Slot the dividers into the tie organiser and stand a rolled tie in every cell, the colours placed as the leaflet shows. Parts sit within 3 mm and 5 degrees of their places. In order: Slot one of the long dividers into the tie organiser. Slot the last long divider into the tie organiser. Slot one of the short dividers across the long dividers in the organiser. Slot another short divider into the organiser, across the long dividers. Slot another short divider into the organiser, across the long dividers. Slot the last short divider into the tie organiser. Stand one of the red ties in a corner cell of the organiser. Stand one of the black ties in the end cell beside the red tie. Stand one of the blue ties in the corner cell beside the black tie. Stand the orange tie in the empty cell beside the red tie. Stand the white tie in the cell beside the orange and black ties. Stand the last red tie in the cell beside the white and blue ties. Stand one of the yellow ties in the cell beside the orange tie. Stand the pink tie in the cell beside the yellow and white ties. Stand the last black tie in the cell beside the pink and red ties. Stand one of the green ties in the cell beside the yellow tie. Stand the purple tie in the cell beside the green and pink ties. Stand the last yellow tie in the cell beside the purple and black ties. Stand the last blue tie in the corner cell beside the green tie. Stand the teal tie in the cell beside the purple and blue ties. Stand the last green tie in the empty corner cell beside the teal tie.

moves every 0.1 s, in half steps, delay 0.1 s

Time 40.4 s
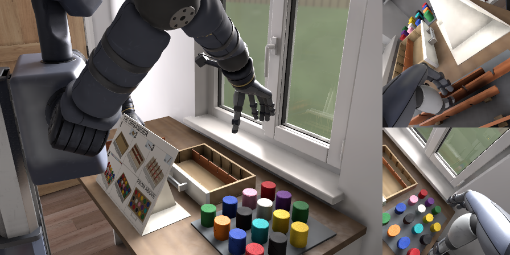C522 R533588471500600500564500577096t515488623i521606624m504606625r487607622l472604602e488505386 L429671624500600500442500581008t515465625i523442626m507442625r490460566l478461559e381572601

L500514500
L500514500
L500512500
L500512500m500497502
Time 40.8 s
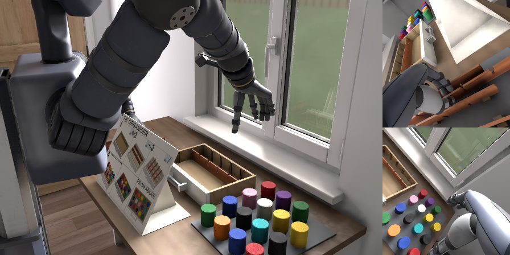C522 R532587471500600500564500577096t515488623i521606624m504606625r487607622l472604602e488505386 L429674624501600500441501581006t515465625i523442626m506445623r490460566l478461559e383573601

Lm500495503
hold
Lm500493504
Lm500492504
Lt500498500i500501500m500495503
hold
L501508502
